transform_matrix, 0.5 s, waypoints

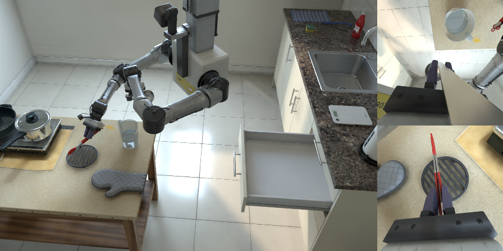R 638 -171 885, 64 30 -71, 43 -90 0, 12. L 351 -72 1113, -12 -10 -99, 64 -77 0, 14. Base. Camera 883 1320 2231, -39 -63 -67, -85 52 0
right matrix: 0.639 0.429 0.638 0.638 0.303 -0.903 0.304 -0.171 0.707 0.000 -0.708 0.885; gripper: 0.012
left matrix: 0.760 0.638 -0.123 0.351 0.630 -0.770 -0.102 -0.072 -0.160 0.000 -0.987 1.113; gripper: 0.014
base: 0.000 0.000 0.000

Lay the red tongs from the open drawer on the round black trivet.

right matrix: 0.656 0.366 0.660 0.695 0.260 -0.931 0.258 -0.151 0.709 0.002 -0.706 0.818; gripper: 0.006
left matrix: 0.915 0.359 0.186 0.372 0.354 -0.933 0.061 -0.097 0.195 0.010 -0.981 1.135; gripper: 0.000
